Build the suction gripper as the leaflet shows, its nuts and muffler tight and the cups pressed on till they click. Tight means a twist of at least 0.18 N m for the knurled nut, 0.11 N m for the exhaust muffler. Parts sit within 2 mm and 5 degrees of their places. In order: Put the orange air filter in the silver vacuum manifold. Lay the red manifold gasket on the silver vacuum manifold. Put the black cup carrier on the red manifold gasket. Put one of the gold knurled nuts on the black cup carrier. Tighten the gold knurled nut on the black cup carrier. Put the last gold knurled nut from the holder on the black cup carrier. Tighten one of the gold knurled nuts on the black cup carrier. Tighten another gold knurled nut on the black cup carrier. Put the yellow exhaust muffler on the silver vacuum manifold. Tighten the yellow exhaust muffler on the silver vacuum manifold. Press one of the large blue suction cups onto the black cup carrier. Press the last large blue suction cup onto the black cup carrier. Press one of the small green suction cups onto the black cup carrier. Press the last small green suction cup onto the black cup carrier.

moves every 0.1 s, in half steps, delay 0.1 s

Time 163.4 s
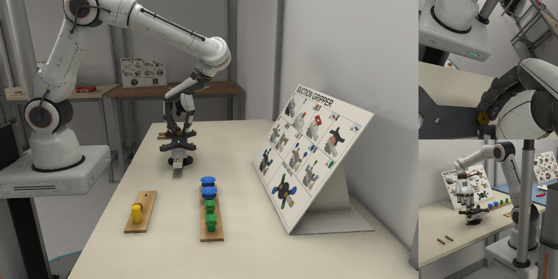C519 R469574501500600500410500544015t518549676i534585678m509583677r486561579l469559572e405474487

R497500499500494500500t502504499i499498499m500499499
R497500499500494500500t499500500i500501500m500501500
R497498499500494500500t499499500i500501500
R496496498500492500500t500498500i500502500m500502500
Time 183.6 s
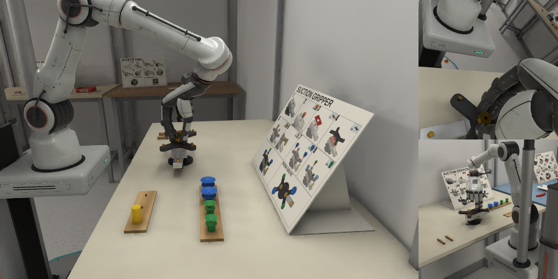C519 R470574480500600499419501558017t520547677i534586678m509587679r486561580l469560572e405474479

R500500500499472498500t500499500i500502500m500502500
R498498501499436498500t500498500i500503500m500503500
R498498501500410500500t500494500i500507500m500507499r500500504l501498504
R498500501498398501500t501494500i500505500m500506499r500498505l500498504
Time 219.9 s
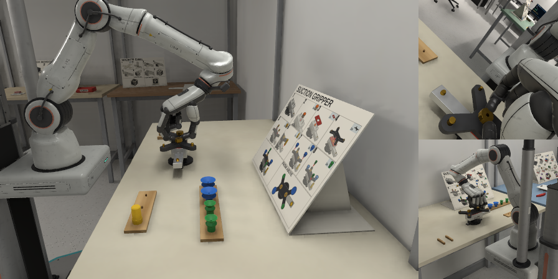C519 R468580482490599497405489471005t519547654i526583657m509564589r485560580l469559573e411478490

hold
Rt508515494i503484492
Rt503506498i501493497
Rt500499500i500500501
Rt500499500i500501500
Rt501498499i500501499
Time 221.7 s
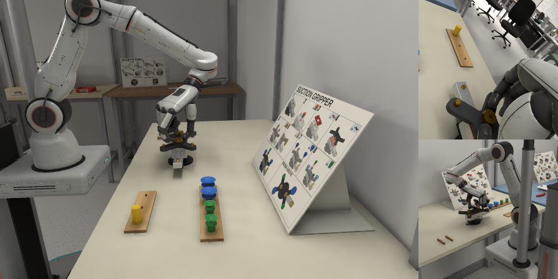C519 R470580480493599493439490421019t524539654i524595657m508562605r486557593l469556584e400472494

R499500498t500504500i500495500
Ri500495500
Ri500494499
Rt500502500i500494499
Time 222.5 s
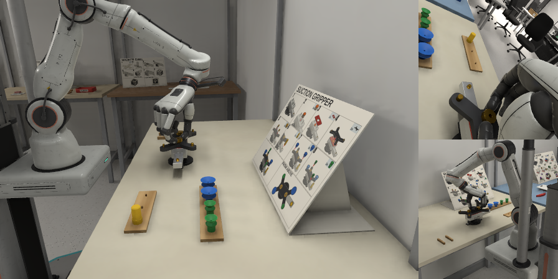C519 R469580480494599491447490416010t524543655i525587657m509562605r486557593l469556585e398471494

R500502500500498500500i501494500
Rt501503499i501496498m500500499l501500499
R500502500t501511496i502488494m500499495r500501497l501500497
R500502500500502500500t502519492i503481489r500500496l501501496
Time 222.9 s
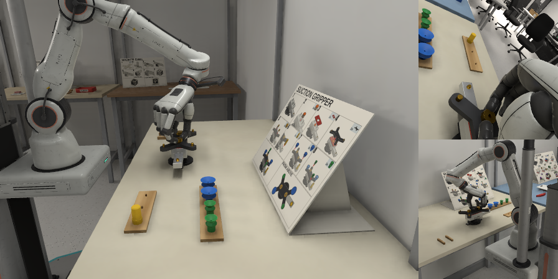C519 R469580480495599491448490415008t524544655i526585658m509563606r486557593l469556585e398471494

R500500500500510500500t502519492i503481490m500500495r500500496
R500498500500520500500m500500495r500500496l501501496
R500496500500526500500r500500496
R497496499500528500500m500500496r500501496l501501497
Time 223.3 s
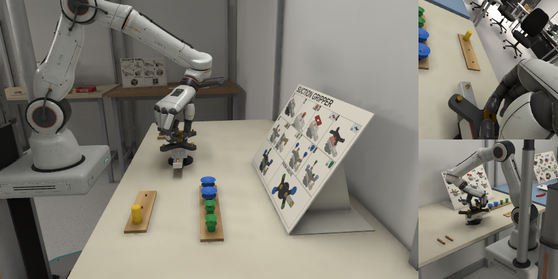C519 R470580480494599492439490421004t522547654i525583657m509562599r486557588l470557580e401473494

R497498499500528500500t505518492m500500496r500501496l500501497
R498498501501528502500
R497498502501530502500t507519491m500500496r499501496l500500497
R497498502500528500500m500500496r499501496l500501497
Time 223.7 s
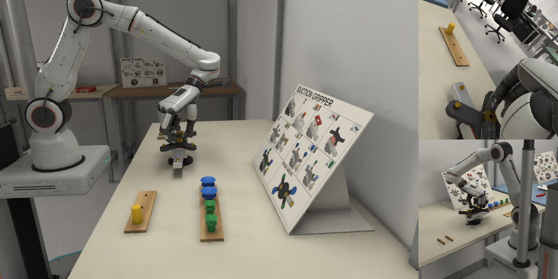C519 R470580480492599494424490436006t521546654i525583657m509562594r486558584l470558576e406475493

R493498505500528500500
R495498506500530500500m500501497r500502498l500501498
R495498506500530500500
R495498506500528500500
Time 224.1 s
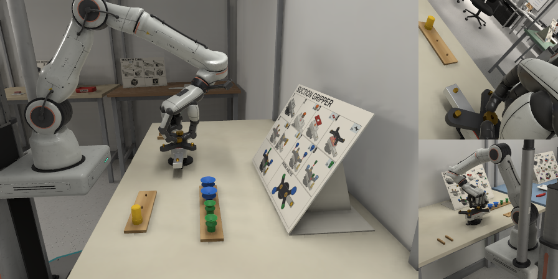C519 R470580479491599495414490450006t522546654i525583657m509562590r486559580l469559573e409476491

R496498508500518500500
R494498509500508500500
hold
hold
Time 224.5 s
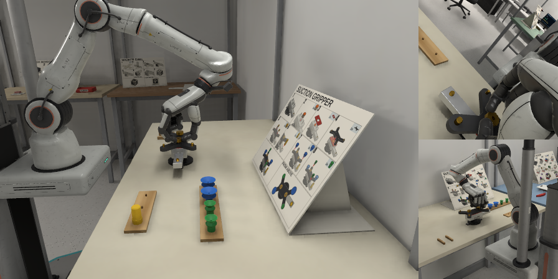C519 R470580479490599497408490462004t526547653i525582657m509563589r486560580l469559573e411478490

Rt500514494i503485492m500501500r499501499
Rt500505498i501494497r500500499
Rt500499500i500501500m500499500r500499500
Rt500499500m500499500r501500500
Rt500499500i500501500
Rt499498499i500500499
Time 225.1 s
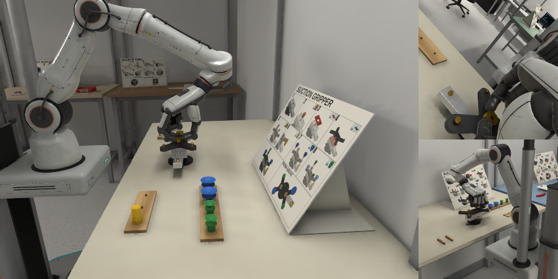C519 R469580480490599497408490462008t528545654i525585658m509563589r486560580l469559572e411477490

Rt497495501i499504499m500500502r499499502l500499501
Rt496490500i499510498m500499508r499499505l500498505
Rt495490501i498511498m500498510r499498505l500498504
Rt498496500i499506499m500499510r500497509l501499506
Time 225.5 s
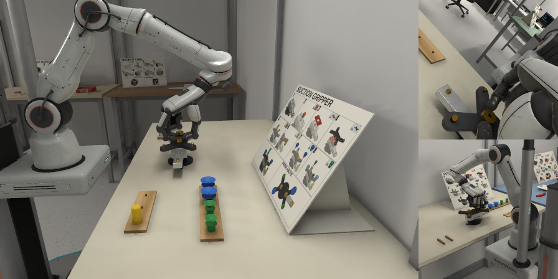C519 R469580481490599497408490463015t526540654i525590657m509562592r486559582l469558574e411478490

R499500498500496500500t500502500i500501500m500500508r500499508l501499507
R497498499500468500500t501504500i500498501r500499507
R494498499500436500500m500501503l501499505
R494498499499422498500m500501502r500500502
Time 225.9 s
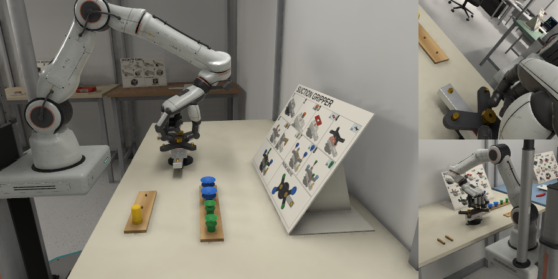C519 R470580481490599496412489453021t524537654i524596656m509561604r486557592l469556582e409477491

R496500498499420498500
R497500499499448498500l501500500
Rt499501501i500497500
Rt500504501i501494500
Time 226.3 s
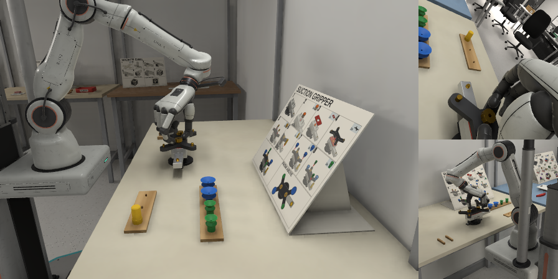C519 R469580480495600492447490416019t525538654i524595657m509562605r486557594l469556585e397471494

R498500497498500501500t500504500
Rt500504500i500494499
Ri500494500
Rt500502500i500494499
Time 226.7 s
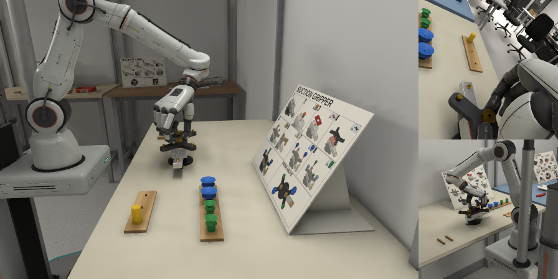C519 R469580480494599491448490416013t524542655i525590657m509562605r486557594l469556585e398471494

Rt500502500i501494500
Rt500503500i501494499
Rt500505500i501494499
Ri500493499
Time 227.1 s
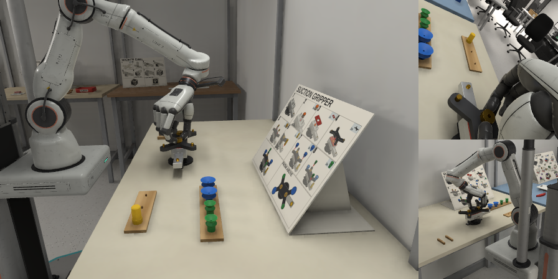C519 R469580480494599491447489416009t524543655i526585658m509563606r486557594l469556585e397471494

R500502500t500503499i500496498
Rt501511495i502489494m500499496r500501497l501500498
Rt502518492i504483490r500500496l501500496
R500500500500510500500t502519491i504481489m500499495r500500496
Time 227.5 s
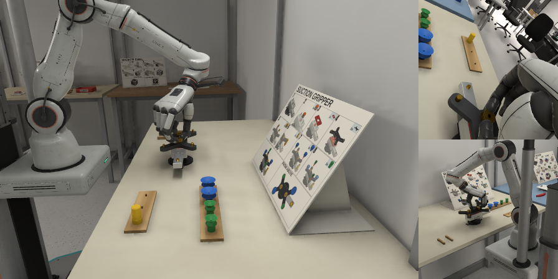C519 R469580480494599491447489416005t524546654i526582657m509562604r486558592l470556583e398471494

R500496500500522500500t502518493m500500495r500500496l501501496
R502496499500526500500r499500496l501501496
R503498498500526500500i498480489m500500496r499500496
R503498498502526499500t503518492m500500496r500501496l500501497
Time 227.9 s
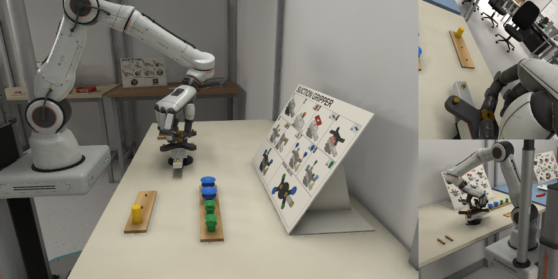C519 R469580481493599492433489427004t523547654i532582657m509562598r486557586l470557578e402473494

R501498497502526499500m500500496r500501496l500501497
R499498498501528502500t506518492m500500496r500501496l500501497
R500498500501528502500m500500496r500501496l500501497
R500498500500528500500
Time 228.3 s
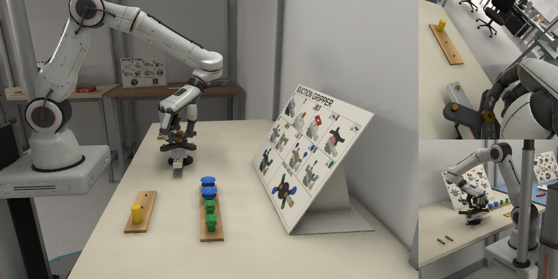C519 R469580480491599494421489440005t520546654i530583658m509562593r486558582l470558575e406475493

R498498501500528500500t510519492m500501497r499502498l500501498
R498498501500528500500
R498498501500528500500
R495498503502518499500t508520491m500501499r500502499
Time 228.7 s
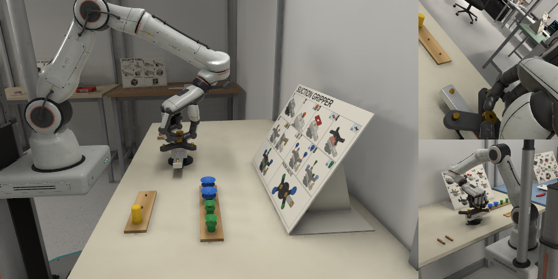C519 R470580480490599495410489457006t523545654i530583658m509563590r486560580l469559572e410477491

hold
hold
Rt504516493i499483490
R496498508t496504498i499495497
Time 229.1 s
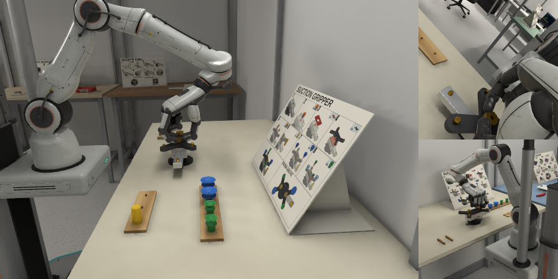C519 R470580480490599497408490462004t529547654i530581657m509564589r486561579l469559572e410477490

Rt494498501i501501501r500499500
Rt495497501i502502501
Rt496497501i501502500
Rt497497500i500502499
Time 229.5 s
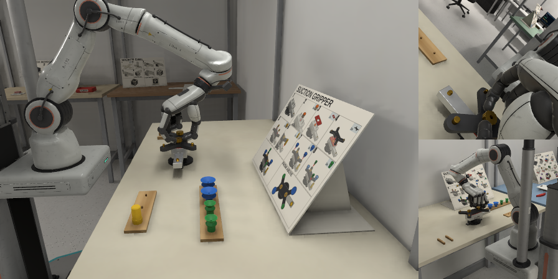C519 R469579480490599497408490462009t525543655i530584659m509564589r486560580l469559572e411477490

Rt499495501i500505499m500499502r500500501l500499501
Rt499490501i498512498m500499508r500498506l500498505
Rt500493500i496510498m500499508r500498507l501498506
Rt500497499i496505499m500500509r499498508l501499506
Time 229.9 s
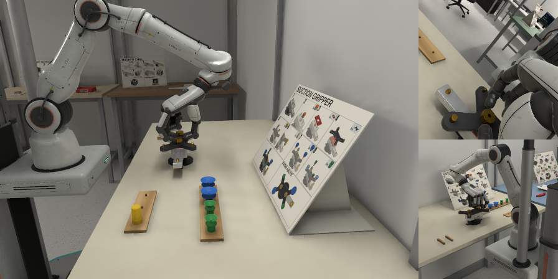C519 R469580481490599497408490462020t523537655i529593657m509563594r486559583l468557575e410477490

Rt501501499i497500500m499500508r499499508l502499507
R497496499t501503499i498499500m499499507l502499506
R497492499r500500504
R499484498t500502500i499499500m500500502
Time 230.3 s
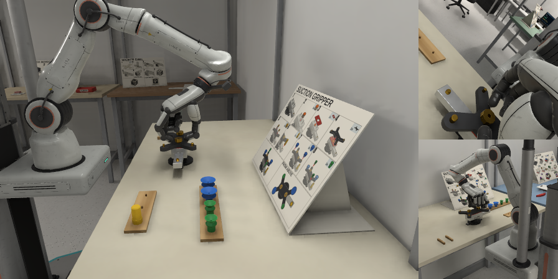C519 R469579481490599497408490462021t524537654i525596656m508562604r485557592l470556583e410477490

R498478501l500500501
R498478521
R496482547500502500500
R495488567
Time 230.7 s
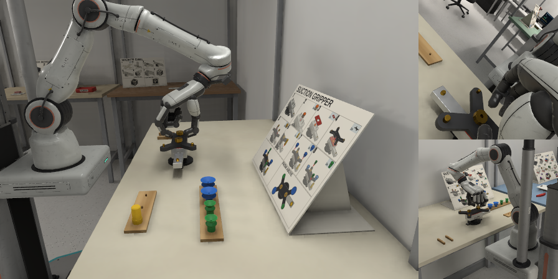C519 R469575484491600497408490462019t524538654i524595657m509562605r486557593l470556584e409477491

R494492575500502500500
R494494565500502500500
R495496545
R497498524
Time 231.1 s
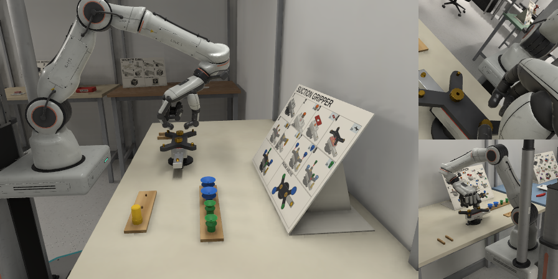C519 R468574499490599496407490464019t524538654i524595657m509562605r486557593l470556584e409477496

hold
hold
R498498497
hold
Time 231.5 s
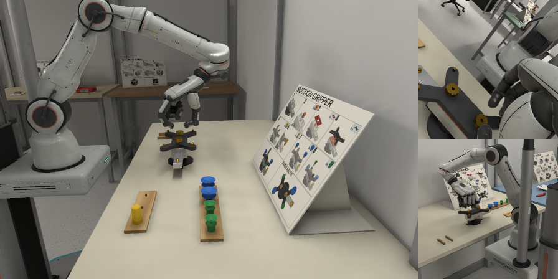C519 R468574501490599496407490464019t524538654i524595657m509562605r486557593l470556584e410478497

hold
R499512498
R499526498
R496530498
R496522498
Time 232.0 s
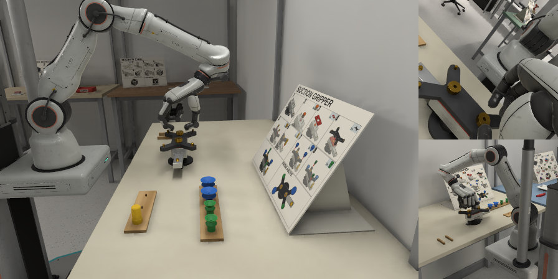C519 R468577501490599496407490464019t524538654i524595657m509562605r486557593l470556584e411478497

R498512497
R499502498
hold
Rt500502501i500497500
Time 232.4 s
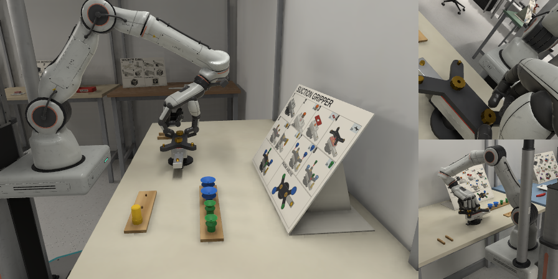C519 R468580501490599497407490464019t524538654i524595657m509562605r486557594l469556585e412479497

Rt500504501i500495500
Ri500494500
Rt500503500i500494499m500500501
Rt500502500i500494499
Rt500502500i500494499
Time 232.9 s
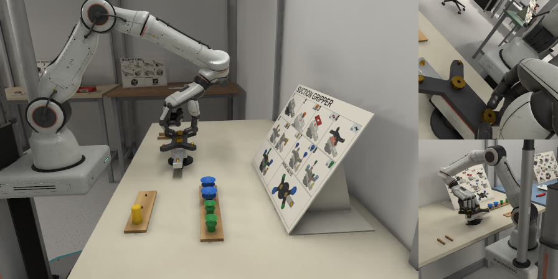C519 R468580501490599497407490464013t524542655i525590657m509562605r486557594l469556585e411479497

Rt500503500i500494500
Rt500503500i501494500
Rt500504499i501494499
Rt500505500i500497499
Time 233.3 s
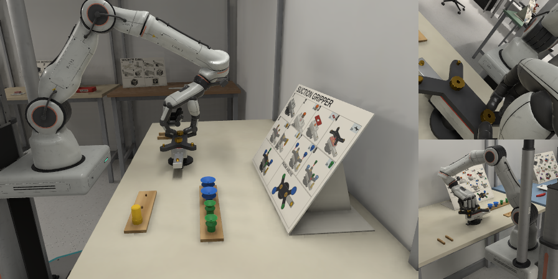C519 R468580501490599497407490464009t524543655i525585658m509562606r486557594l469556585e411479497

Rt501506497i501492495m500500498r500500499l501500499
Rt502513494i503485492m500499495r500500496l501500496
R499500498500502500500t502519491i504480489
R499498498500512500500m500500495r500500496l501501496
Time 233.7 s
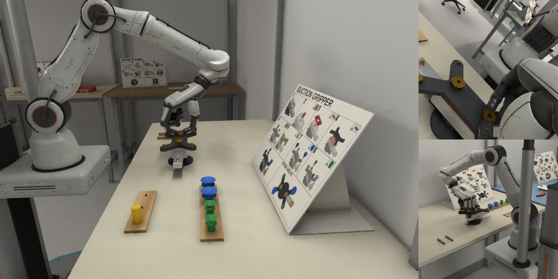C519 R468580501490599497407490464004t524547654i526582656m509562604r486557592l470556583e411479497

R499496498500522500500m500500495r500500496l501501496
R500496500501526502500r500501496
R500496500501528502500t504518492i504481490m500500496r500501496l500501497
R500496500502528499500m500500496r500501496l500501497
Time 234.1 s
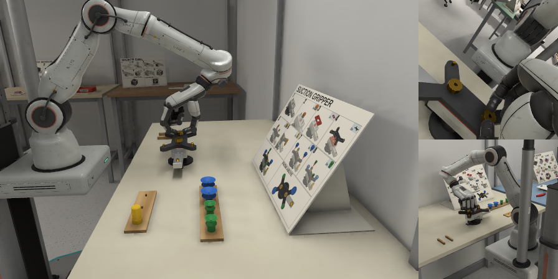C519 R468580501490599498403489477004t522547654i525583657m509562598r486557587l470557578e413480496

R499498498502528499500
R499498498500528500500t506518492i500480489m500500496r500501496l500501497
R499498498500528500500m500501496l500501497
R499498496502526499500
